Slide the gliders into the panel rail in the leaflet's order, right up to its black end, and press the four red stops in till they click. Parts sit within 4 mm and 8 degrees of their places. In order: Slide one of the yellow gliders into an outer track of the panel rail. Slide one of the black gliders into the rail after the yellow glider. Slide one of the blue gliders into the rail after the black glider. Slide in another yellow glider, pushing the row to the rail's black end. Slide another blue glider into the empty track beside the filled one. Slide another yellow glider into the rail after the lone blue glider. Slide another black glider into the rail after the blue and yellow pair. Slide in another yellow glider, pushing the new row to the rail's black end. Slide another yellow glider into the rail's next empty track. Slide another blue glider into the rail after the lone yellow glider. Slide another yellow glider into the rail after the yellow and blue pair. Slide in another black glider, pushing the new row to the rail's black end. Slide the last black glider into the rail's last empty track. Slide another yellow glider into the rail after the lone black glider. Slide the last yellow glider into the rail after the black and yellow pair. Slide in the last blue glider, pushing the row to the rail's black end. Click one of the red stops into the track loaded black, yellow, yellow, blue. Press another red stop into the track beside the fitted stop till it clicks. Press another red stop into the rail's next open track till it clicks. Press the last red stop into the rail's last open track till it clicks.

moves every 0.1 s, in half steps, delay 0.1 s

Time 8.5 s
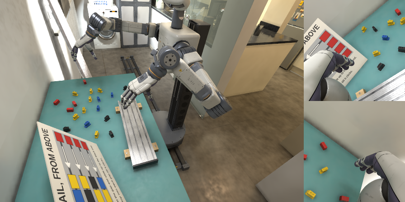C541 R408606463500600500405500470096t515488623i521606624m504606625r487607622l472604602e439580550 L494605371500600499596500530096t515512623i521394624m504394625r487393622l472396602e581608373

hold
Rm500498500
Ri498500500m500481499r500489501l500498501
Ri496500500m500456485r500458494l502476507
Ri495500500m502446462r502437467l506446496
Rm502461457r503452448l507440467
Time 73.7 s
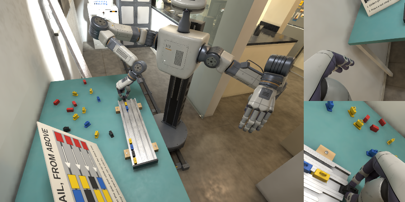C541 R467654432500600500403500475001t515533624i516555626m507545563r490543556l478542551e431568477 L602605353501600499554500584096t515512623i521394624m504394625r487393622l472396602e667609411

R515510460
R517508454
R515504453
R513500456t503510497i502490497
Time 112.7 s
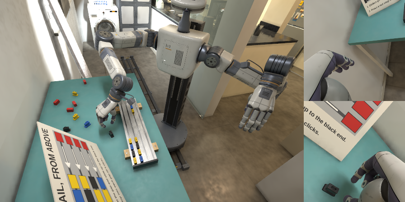C541 R456647372500600500421500439014t515527624i515567626m506544574r490540566l478539560e441579460 L602604354501600499554500584096t515512623i521394624m504394625r487393622l472396602e667608411

R518548478
R514548481
R510540487
R503528495t500504500i500495500
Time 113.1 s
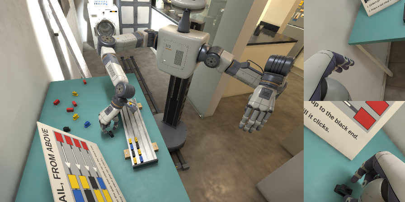C541 R459655369500600500421500439014t515527624i515567626m506544574r490540566l478539560e444583457 L602605353501600499554500584096t515512623i521394624m504394625r487393622l472396602e667608411

R501516498
R498508499i500494500
R498504499t500503500i500494500
Ri501494500
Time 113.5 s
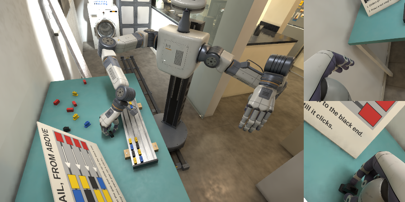C541 R459658368500600500421500439007t515530624i515562626m506544574r490540566l478539560e445586456 L602605354501600499554500584096t515512623i521394624m504394625r487393622l472396602e667608411

Rt500503501i501494500
Rt500503501i501494500
Rt500501500i500498499
R500498500t500505498i501494497m500500499l501500499
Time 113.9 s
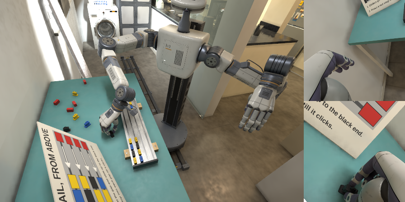C541 R459658368500600500421500439003t515532625i516556627m506544574r490540566l478539560e445586456 L602605354501600499554500584096t515512623i521394624m504394625r487393622l472396602e667608411

R500486500t501511496i502490496m501500497r500500497l501500497
R501468503t501514495i502487495
R501446513500502500500m500500497r500500497l501500497
R504436531500504500500m500500497r500500497l500500498
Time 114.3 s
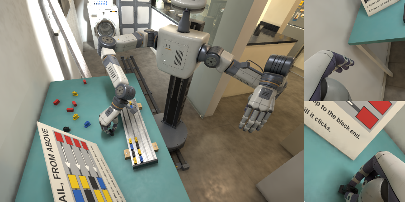C541 R459654368500600500421500439001t515534624i516555625m507544572r490540563l479539557e444584456 L602605354501600499554500584096t515512623i521394624m504394625r487393622l472396602e667608411

R509440557500508500500m500500497l500500498
R512456583500512500500m500500497r500500497l500500498e468456544
R516478607502516501500
R520494619502518501500m500500497r500501497l500501498
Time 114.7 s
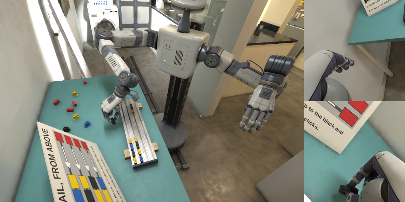C541 R461644380500600499417499444001t515534624i516555625m506544568r490540560l479540554e439576462 L602605354501600499554500584096t515512623i521394624m504394625r487393622l472396602e667608411

R522502627503518499500
R524502628501520498500m500500497l500501498
R522504627501520498500t502512496m500500497r499501499
R523506625503518499500
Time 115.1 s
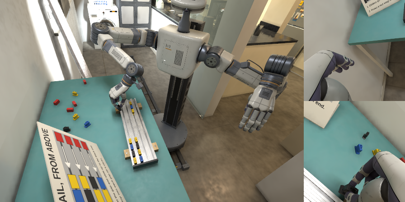C541 R465643404500600499411499454001t515534624i516555625m506544565r490541557l478541552e433573472 L602605354501600499554500584096t515512623i521394624m504394625r487393622l472396602e667608411

R522504627503518499500
R521502621503518499500m500501499r500501499l500501499
R518508610502518501500
R515520594502514501500
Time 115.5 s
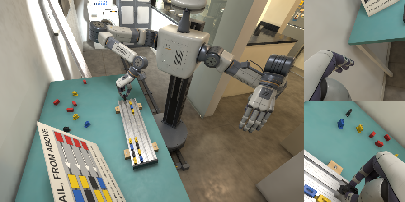C541 R470644428500600499406499465001t515534624i516555625m507545563r490542556l478542551e428573481 L602605354501600499554500584096t515512623i521394624m504394625r487393622l472396602e667608411

R511534566503510499500
R507540542503506499500e496520500
R503538521e500518493
R503528507e501512491
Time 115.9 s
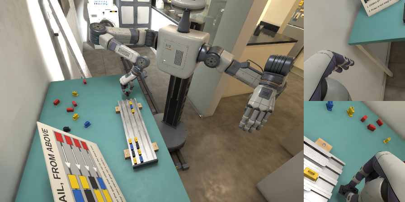C541 R471650440499600499404499471002t515534624i516555625m507545563r490542556l478542551e426577483 L602605354501600499554500584096t515512623i521394624m504394625r487393622l472396602e667608411

R503516502
hold
hold
hold
R503500488500506500500
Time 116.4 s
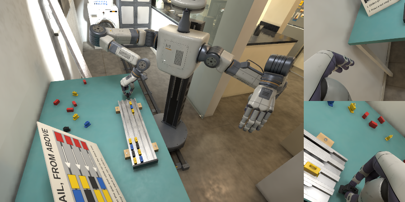C541 R472653441499600500404499471002t515534624i516555625m507545563r490542556l478542551e427578482 L602605354501600499554500584096t515512623i521394624m504394625r487393622l472396602e667608411

R508502476500510500500e512488472
R510504469e524478461
R510506469e520480468
R511510467e519496469
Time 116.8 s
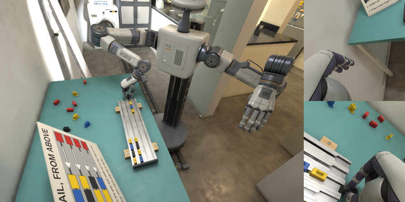C541 R473653437499600500403499475002t515534624i516555625m507545563r490542556l478542551e429576477 L602605354501600499554500584096t515512623i521394624m504394625r487393622l472396602e667608411

R512514462e516506470
R513510456
R515506453
R517502447
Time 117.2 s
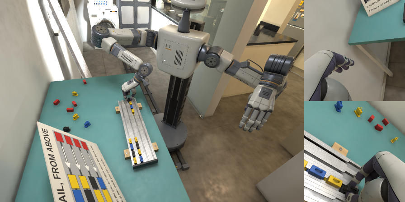C541 R475655429499600500403499475002t515534624i516555625m507545563r490542556l478542551e433576471 L602604354501600499554500584096t515512623i521394624m504394625r487393622l472396602e667608411

R518500438
R522498427
R528500414
R531500409
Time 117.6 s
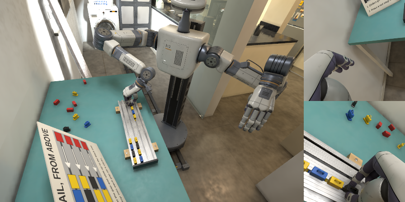C541 R480654414499600500403499475002t515533624i516555625m507545563r490542556l478542551e440577461 L602604354501600499554500584096t515512623i521394624m504394625r487393622l472396602e667608411

R530500406
R529500408
R530500406
R530502406
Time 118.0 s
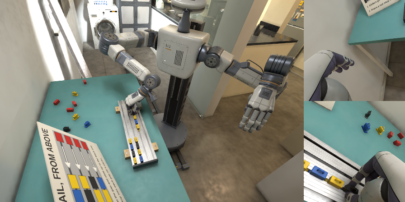C541 R485654399499600501403500475002t515533624i516555625m507545563r490542556l478542551e448578454 L602605354501600499554500584096t515512623i521394624m504394625r487393622l472396602e667608411

R530504406
R530504406t503513497i502488496r500501500e562530456
R531504409e560556460
R529504412e558566468 Le500500500
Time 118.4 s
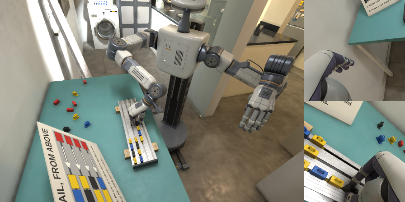C541 R492654378499600501403499475002t515534624i516555626m507545563r490543556l478542551e463585442 L602604354501600499554500584096t515512623i521394624m504394625r487393622l472396602e667608411

R523504418e560562472
R519502427e560550476
R518502438e557538481
R514502455e547522485
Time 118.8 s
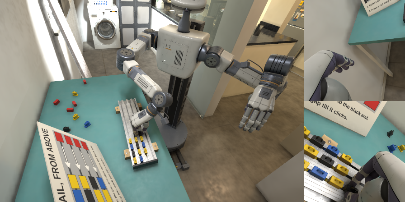C541 R496654364500600501403500475002t515534624i516555626m507545563r490543556l478542551e475595437 L602605354501600499554500584096t515512623i521394624m504394625r487393622l472396602e667608411

R508502468
R507502478
R503502483
R502502489
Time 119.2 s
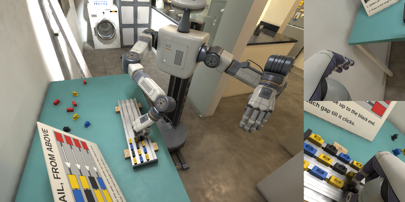C541 R498654359500600500403500475002t515534624i516555626m507545562r490543556l478542551e480596436 L602604354501600499554500584096t515512623i521394624m504394625r487393622l472396602e667608411

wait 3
R499502497500500500500
hold
R501502498
hold
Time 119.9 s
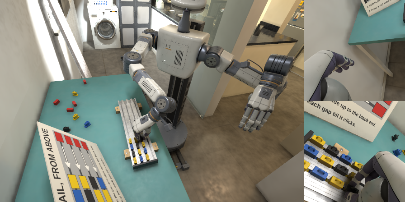C541 R498654358499600500403499475002t515534624i516555626m507545562r490543556l478542551e481596435 L602604354501600499554500584096t515512623i521394624m504394625r487393622l472396602e667608411

Rt503511496i502489496
Rt501504499i501495499
Rt500499500i500501500
Rt500497500i500503500
Rt500495500i499504499 L501500498
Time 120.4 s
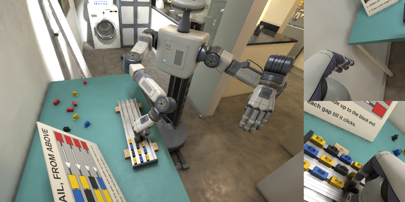C541 R498654358499600500403499475003t514533624i516557626m507545562r490543556l478542551e482596435 L602604354501600499554500584096t515512623i521394624m504394625r487393622l472396602e667608411

Rt501495500i499507499m500499504r500498503l500499503
R498500499t501499500i499509500r500499503
Rt500502500i498509501m500499507r500498506l501498506
Ri499509501m500500505r500500504l500499503
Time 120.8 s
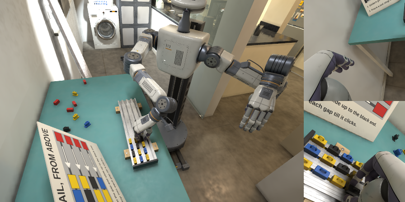C541 R499654358499600500403499475008t515528624i516559624m507544566r490542559l478541554e482596435 L603604354501600499554500584096t515512623i521394624m504394625r487393622l472396602e667608411

Ri499509501m500501504r500500504l500500503
Rm500500502r500500502l500500502
R491496499i498510502m499500502r500500502
R489492498r500500502
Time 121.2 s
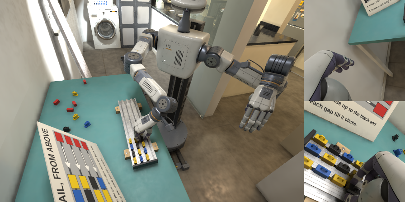C541 R500654358499600500403499475007t515530624i516561624m506544572r490541564l478540558e482596435 L603604354501600499554500584096t515512623i521394624m504394625r487393622l472396602e667608411

R489482498i498510502m500500502l501500501
R488476500t500496500i498514501r500499501
R480474502t500488500i499523500
R468480506i499523499m500499501l500499501
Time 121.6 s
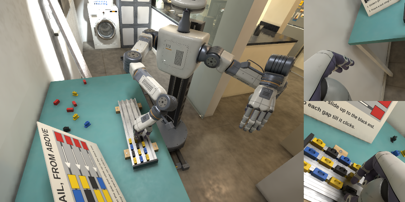C541 R499651358499600500403499475012t515528624i515567625m506544574r490541566l479540559e482594435 L602604354501600499554500584096t515512623i521394624m504394625r487393622l472396602e667608411

R440484510500500500500i499522500
R406482515500500500500i498523500
R382488519499496497500i499507500
R375486523500496500500i501490501
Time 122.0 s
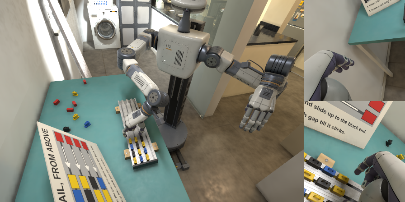C541 R487648360499600500403499474032t515519624i514589624m506543574r490540566l478539560e473592438 L602605354501600499554500584096t515512623i521394624m504394625r487393622l472396602e667608411

R374488525500496500500i501487501
R371492526500496500500
R369496525500494500500i500496500
R369500525500494500500
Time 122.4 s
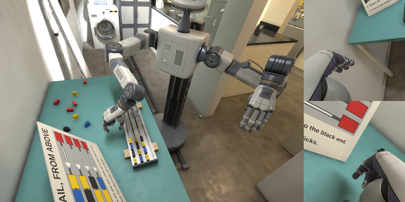C541 R462646365500600500404500471026t515518624i515576626m506543574r490540566l478539560e455589447 L603604354500600499554500584096t515512623i521394624m504394625r487393622l472396602e667608411

R371498526500494500500e437502552
R375498526500496500500e444506552
R374498528500496500500
R374500528500496500500
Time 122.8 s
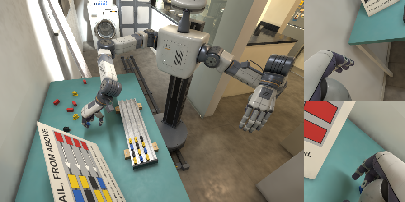C541 R437645370500600500405500468026t515518624i515576626m506543574r490540566l478539560e443589457 L602604354501600499554500584096t515512623i521394624m504394625r487393622l472396602e667608411

R373502527500496500500
R373502522499496502500
R386502521499496502500
R404502518499496502500
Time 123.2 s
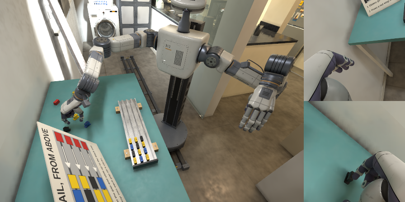C541 R412646375500600500406500465026t515518624i515576626m506543574r490540566l478539560e435589466 L602604354501600499554500584096t515512623i521394624m504394625r487393622l472396602e667608411

R430502513
R454502509
R478502505
hold
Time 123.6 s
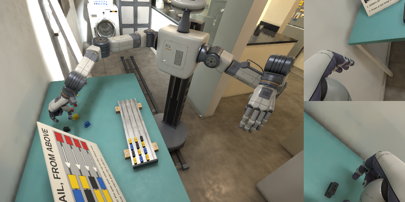C541 R400646377500600500407500464026t515518624i515576626m506543574r490540566l478539560e433590469 L602604354501600499554500584096t515512623i521394624m504394625r487393622l472396602e667608411

hold
R501498498500498500500
hold
hold
hold
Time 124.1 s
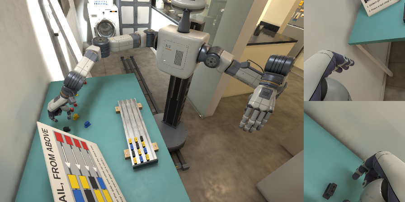C541 R399646377500600500407500463026t515518624i515576626m506543574r490540566l478539560e433590469 L602604354501600499554500584096t515512623i521394624m504394625r487393622l472396602e667608411

R505516492
R509534482
R512552477
R509554478
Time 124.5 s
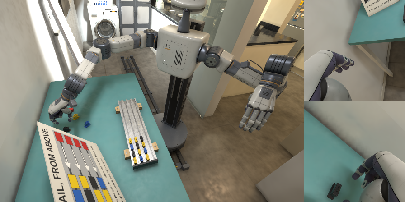C541 R400650375500600500407500463026t515518624i515576626m506543574r490540566l478539560e434592467 L602604354501600499554500584096t515512623i521394624m504394625r487393622l472396602e667608411

R507546485
R504530493t500505500i500494500
R501514498t500511500i500487500
R500506500t500511500i500487500
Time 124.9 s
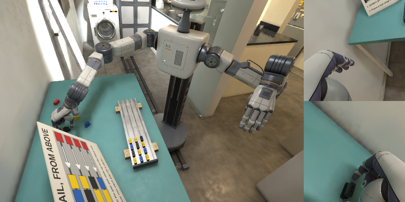C541 R401658372500600500407500463021t515521624i515572626m506543574r490540566l478539560e438596463 L602604354501600499554500584096t515512623i521394624m504394625r487393622l472396602e667608411

R499502502t500511500
Rt500500499i500497499
Rt501505498i502491497m500500499r500500499l500500499
Rt501511496i502485495m500500497r500500497l501500497
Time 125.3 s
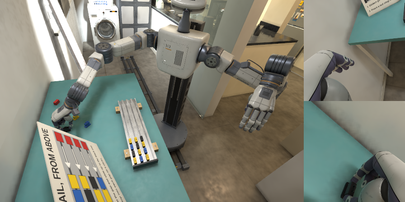C541 R401658373499600500407500463012t515527625i515565626m506543574r490540566l478539560e438597463 L602604354501600499554500584096t515512623i521394624m504394625r487393622l472396602e667608411

Rt502516496i503484495
R500498500m500500497r500500497l501501497
R500484500m500500497r500500497l501501497
R502468501500502500500m500500497r500500497
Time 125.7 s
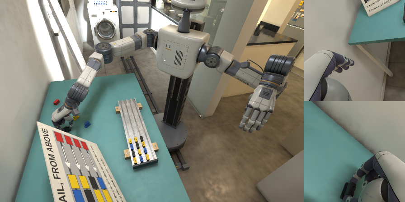C541 R401658373500600500407500463011t515527624i516563625m507543571r490540562l479539556e438597463 L602604354501600499554500584096t515512623i521394624m504394625r487393622l472396602e667608411

R510448511500506500500m500500497r500500497l500500498
R523436524500514500500
R548440544500528500500i501485495m500500497r500501497l500500498
R568454561500540500500
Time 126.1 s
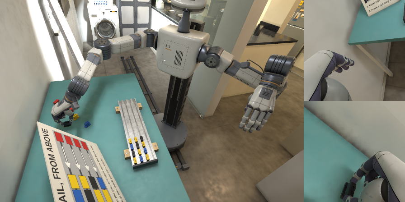C541 R404648376499600500405499469011t515527624i516563625m507543567r490540559l479540553e436592466 L602604354501600499554500584096t515512623i521394624m504394625r487393622l472396602e667608411

R587476576501552498500m500500497l500501498
R597492586501558498500m500501498r499501499
R603498592501562498500
R602500594503562499500e497486505 Le498500499
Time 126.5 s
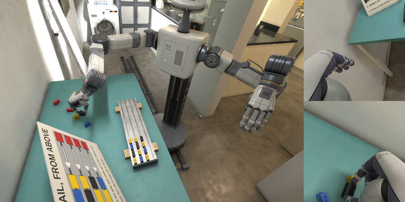C541 R421644391499600499400499503011t515527624i515563625m507544564r490541557l479541551e432587471 L602604354501600499554500584096t515512623i521394624m504394625r487393622l472396602e667608411

R601500591503562499500t502516496m500501499r500502499l500501500e505462496
R599500590503562499500e512440489
R600502589504562498500e517430487
R599504590504562498500e522430483
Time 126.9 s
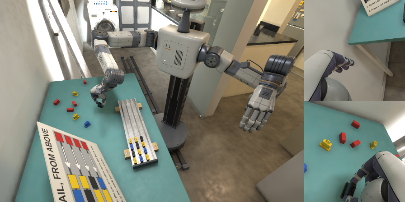C541 R440644408499600499410499543012t515527624i515563625m507545563r490543556l478542551e432581472 L602604354501600499554500584096t515512623i521394624m504394625r487393622l472396602e667608411

R601506591502562497500e529424483
R600502593501564498500e526434488
R599498595501564498500e513462499
R597498594504562498500e501490503
